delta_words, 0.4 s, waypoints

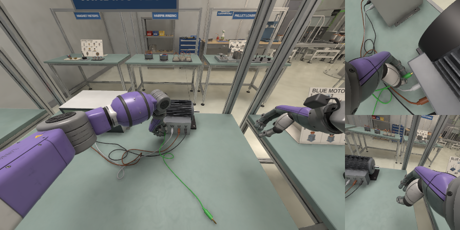R 296 280 268, -34 93 15, 39 0 92, 23, tips 15 28 124, 24 66 125, 6 66 125, -10 40 66. L -43 464 426, 50 86 4, 86 -50 -3, 6, tips 15 -38 124, 24 -60 125, 6 -57 125, -10 -43 56. Base. Camera 522, 0 63 78, 100 0 0

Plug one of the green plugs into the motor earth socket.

R right 0 close 1t500500500r500500500 L right 1 away 7 tipaway 0 close 6t503482493i498511496m499509495r500500500 B500500500
